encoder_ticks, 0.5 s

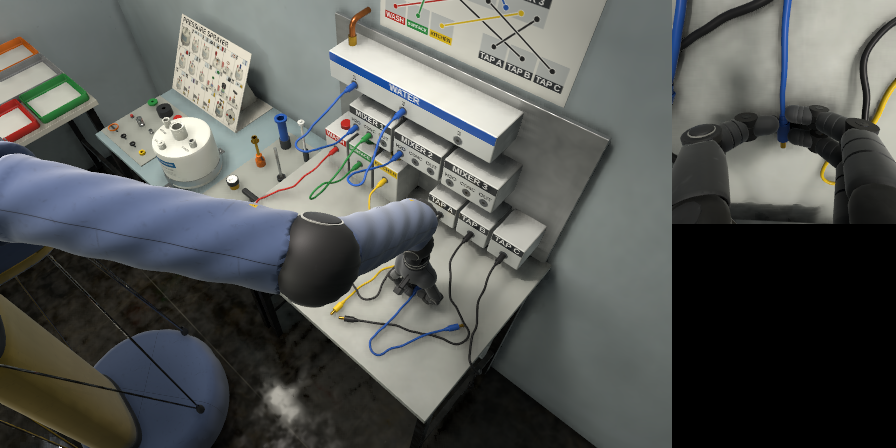R joints 80 54 -123 76 -43 1 19, 770 -580 804, 10 1 -99, -13 99 0, 8, tips 0 -17 158, 15 10 160, -15 16 160. Torso joints 923. Base. Camera 254 -969 1961, 35 49 -80, 76 -64 -6
2957,2657,647,2916,1560,2058,2259,8,0,-17,158,15,10,160,-15,16,160,923,0,0,2048

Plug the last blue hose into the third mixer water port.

2965,2663,650,2925,1552,2055,2260,0,0,-9,155,15,3,157,-15,9,157,923,0,0,2048
